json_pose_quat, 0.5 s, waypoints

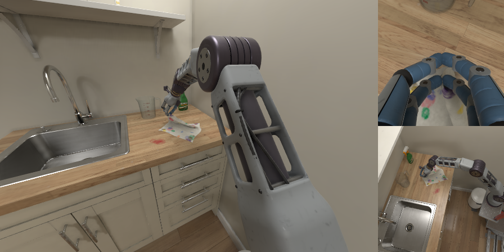R 1092 118 1001, 45 32 -83, 58 -81 0, 0, tips 18 -3 147, 18 7 148, -18 8 148, -18 -5 147. Base. Head -14 28. Camera 332 168 1294, 86 -22 -47, -25 -97 0
{"arm": {"position": [1.092, 0.118, 1.001], "rotation": [0.090, -0.912, -0.293, -0.274], "gripper": 0.000, "thumb": [0.018, -0.003, 0.147], "index": [0.018, 0.007, 0.148], "middle": [-0.018, 0.008, 0.148], "ring": [-0.018, -0.005, 0.147]}, "base": [0.000, 0.000, 0.000], "head": [-0.249, 0.486]}

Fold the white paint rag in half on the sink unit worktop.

{"arm": {"position": [1.091, 0.122, 1.004], "rotation": [0.090, -0.914, -0.288, -0.273], "thumb": [0.018, 0.027, 0.127], "index": [0.018, -0.036, 0.117], "middle": [-0.018, -0.034, 0.118], "ring": [-0.018, 0.035, 0.118]}, "base": [0.000, 0.001, 0.000], "head": [-0.251, 0.487]}
